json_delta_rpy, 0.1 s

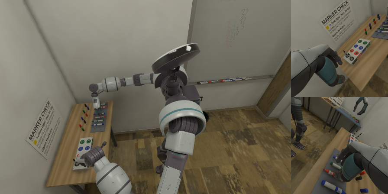R 641 -359 896, 0 0 -100, -2 100 0, 28, tips 21 34 153, 34 83 155, 9 83 154. L 581 228 1045, 0 0 -100, -94 34 0, 40, tips 21 -28 153, 34 -88 154, 9 -88 154. Base. Camera 189 689 2056, -1 -72 -69, -100 6 -5

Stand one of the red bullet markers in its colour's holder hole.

{"right": {"position": {"x": 1.0, "y": -2.1, "z": -15.8}, "rotation": {"roll": -0.2, "pitch": 0.1, "yaw": 0.3}, "grip": 0.19}, "left": {"grip": 0.34}}
